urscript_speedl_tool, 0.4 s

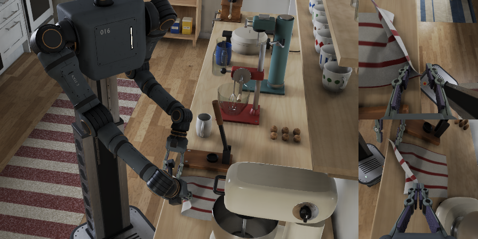R 44 1095 1105, 38 76 52, 92 -37 -14, 1. L -14 1155 1282, -16 83 -54, -98 -7 19, 39. Camera 2078, 1 57 82, 100 -1 0

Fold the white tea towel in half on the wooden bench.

speedl(in_tool([-0.001, 0.002, -0.001, 0.00, 0.00, 0.00]), a=5) # right
rq_move(255) # right
speedl(in_tool([0.000, -0.013, 0.000, 0.03, 0.00, 0.03]), a=5) # left
rq_move(184) # left
